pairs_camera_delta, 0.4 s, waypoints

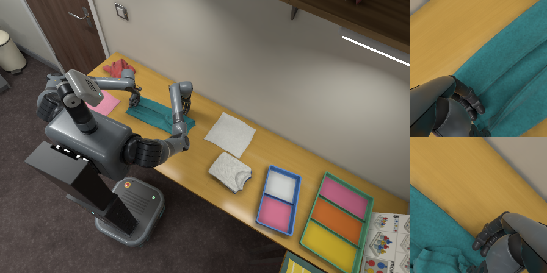R -162 -156 1510, -33 86 40, 26 -32 91, 25, tips 17 26 123, 25 67 124, 6 67 124, -14 67 121. L -473 -205 1516, -34 86 37, -25 30 -92, 24, tips 17 -26 123, 25 -67 124, 6 -67 124, -14 -67 121. Base. Camera 2115, 11 -50 -86

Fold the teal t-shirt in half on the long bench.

R: position x=+13 y=-23 z=+5 rotation rx=+8.7 ry=+3.9 rz=-1.2 grip=+1 thumb thumb_x=+0 thumb_y=+0 thumb_z=+0 index index_x=+0 index_y=+0 index_z=+0 middle middle_x=+0 middle_y=+0 middle_z=+1 ring ring_x=+0 ring_y=+0 ring_z=+0 | L: position x=+15 y=-26 z=+8 rotation rx=+8.1 ry=+3.7 rz=-1.0 grip=+1 thumb thumb_x=+0 thumb_y=+0 thumb_z=+0 index index_x=+0 index_y=+0 index_z=+0 middle middle_x=+0 middle_y=+1 middle_z=+0 ring ring_x=+0 ring_y=+0 ring_z=+0 | base forward=+0 left=+0 turn_left=+0.0
